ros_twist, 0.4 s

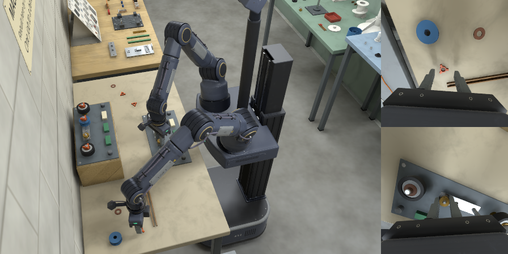R 388 37 40, 0 0 -100, 47 -88 0, 23. L 552 445 42, 0 0 -100, -28 -96 0, 48. Camera 551 1184 1304, -18 -68 -71, -97 26 0

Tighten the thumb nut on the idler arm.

right_twist: {linear: {x: -0.001, y: 0.001, z: 0.000}, angular: {x: 0.02, y: 0.00, z: -1.97}}
right_gripper: {position: 0.000}
left_twist: {linear: {x: 0.000, y: 0.000, z: 0.000}, angular: {x: 0.00, y: 0.00, z: 0.00}}
left_gripper: {position: 0.048}
